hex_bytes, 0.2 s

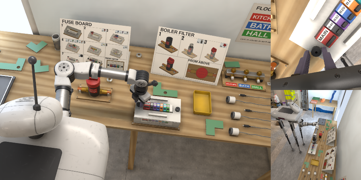R 83 1281 784, 0 100 0, 66 0 -75, 31. Base. Camera 2237, 4 83 56, 100 -5 0

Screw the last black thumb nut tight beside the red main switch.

7FB7F87DB802804251B70800800800
